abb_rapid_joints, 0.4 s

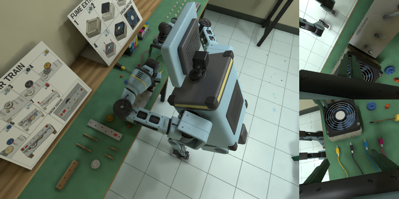R joints 109 65 -63 119 109 -80 -37, 451 -219 904, 1 50 -86, 100 0 1, 110. L joints 127 13 -84 112 95 -95 -153, 394 -10 878, 0 0 -100, 95 30 0, 8. Torso joints 301. Base. Camera 119 595 1892, 21 -43 -88, -90 -43 0
T_ROB_R: MoveAbsJ [109.2,64.8,-63.3,118.8,108.6,-80.0,-36.7], vmax, fine, tool0;
T_ROB_R: g_MoveTo 110.0;
T_ROB_L: MoveAbsJ [126.9,13.0,-83.9,111.6,95.1,-95.0,-153.4], vmax, fine, tool0;
T_ROB_L: g_MoveTo 8.0;
Set_torso [300.6];
Set_base [0.0,0.0,0.0];

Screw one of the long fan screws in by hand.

T_ROB_L: MoveAbsJ [126.9,13.0,-83.8,111.5,95.2,-95.1,-153.4], vmax, fine, tool0;
T_ROB_L: g_MoveTo 12.2;
Set_base [0.0,-0.1,0.0];
